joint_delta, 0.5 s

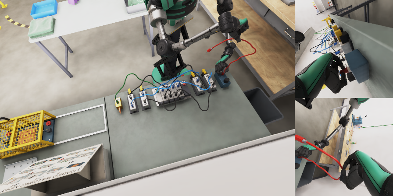R joints 61 31 -27 92 93 -88 -89, 525 -83 423, 57 36 -74, -53 85 1, 0, tips 17 38 108, 19 53 109, 7 46 62, -10 43 56, -22 42 51. L joints 41 29 -70 72 -28 27 -10, 538 -29 75, 83 -49 -28, 51 86 0, 2, tips 13 -34 106, 18 -58 109, 6 -45 62, -10 -43 56, -22 -42 51. Torso joints 370. Base. Camera 705 -821 992, -40 23 -89, 65 75 -9

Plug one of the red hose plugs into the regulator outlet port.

R499501501503501500502500t501510494i502491494m500500500r500500500l500500500 L504510495518498490509498t506485492i504517488m500501500r500501500l500500500 B500500500
